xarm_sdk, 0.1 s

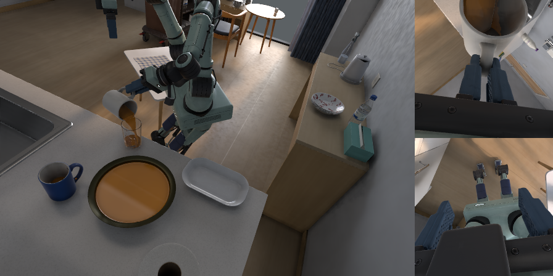R 297 22 279, 0 0 -100, 0 -100 0, 94. L 268 330 199, 76 -32 -56, 64 30 70, 14. Camera 340 1069 710, -35 -63 -70, -93 34 15
right.set_servo_cartesian([296.8, 21.8, 279.0, -180.0, 0.0, 0.0])
right.set_gripper_position(850)
left.set_servo_cartesian([268.2, 330.3, 198.7, 128.5, 26.1, 86.3])
left.set_gripper_position(126)

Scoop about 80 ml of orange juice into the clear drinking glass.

right.set_servo_cartesian([296.7, 21.7, 279.1, -180.0, 0.0, 0.0])
left.set_servo_cartesian([262.4, 340.2, 201.7, 123.4, 31.5, 83.7])
left.set_gripper_position(0)
